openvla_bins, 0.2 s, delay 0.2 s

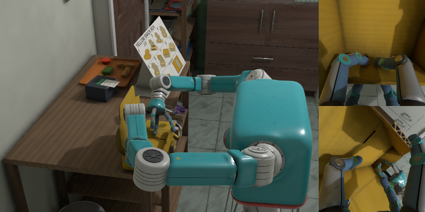R -23 93 1625, -12 89 -44, -13 -46 -88, 49, tips 0 -31 123, 80 0 119, 0 32 123, -80 0 120. L -78 211 1466, 2 86 50, 82 -30 48, 10, tips 0 15 118, 17 0 118, 0 -9 119, -10 0 120. Base. Camera 953, -2 -86 -51

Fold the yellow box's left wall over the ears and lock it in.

135 102 137 128 128 128 100 128 128 128 128 128 128 128 128 128 128 128 128 128 128 128 128 128 128 0 128 128 128 127 128 128 128 128 128 128 128 128 128 128 128
